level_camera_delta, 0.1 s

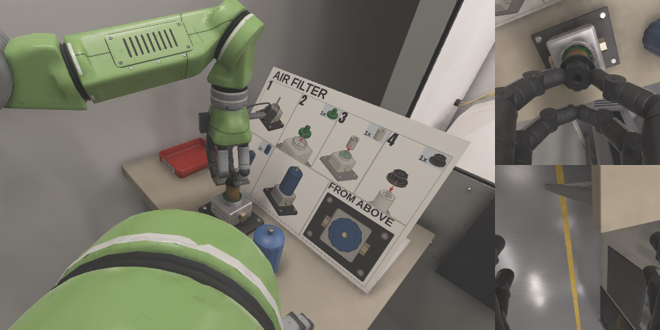R 48 340 91, 27 94 21, 73 -34 59, 126, tips 18 -74 147, 18 74 147, -18 74 147, -18 -74 147. L -15 336 431, 0 100 0, 36 0 -93, 20, tips 18 17 146, 18 -18 146, -18 -6 141, -18 6 141. Base. Camera 1338, 5 58 81, 100 -8 0

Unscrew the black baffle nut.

R500500500t500500500i500500500m500500500r500500500 L500499500501494500485t500484494i500524490m500510496r500490495 B500500500
